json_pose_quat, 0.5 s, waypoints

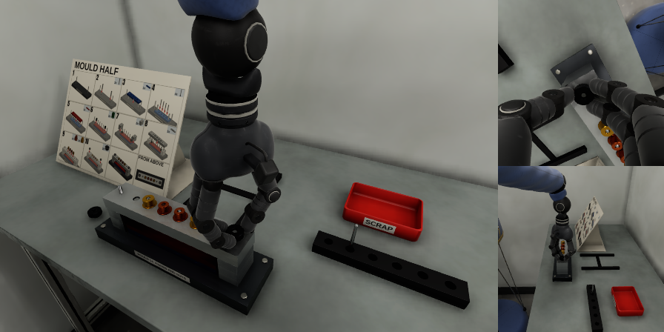R 584 -252 126, 0 0 -100, -83 56 0, 16, tips 0 -19 176, 15 20 178, -15 18 178. Base. Camera 319 -420 435, 74 40 -54, 47 -88 -1
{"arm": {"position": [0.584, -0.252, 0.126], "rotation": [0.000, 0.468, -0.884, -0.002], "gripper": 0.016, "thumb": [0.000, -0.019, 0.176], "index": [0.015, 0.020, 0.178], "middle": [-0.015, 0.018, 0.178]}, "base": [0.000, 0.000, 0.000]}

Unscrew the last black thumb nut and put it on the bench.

{"arm": {"position": [0.584, -0.250, 0.127], "rotation": [-0.002, 0.829, -0.560, -0.002], "gripper": 0.001, "thumb": [0.000, -0.007, 0.171], "index": [0.015, 0.008, 0.174], "middle": [-0.015, 0.008, 0.174]}}
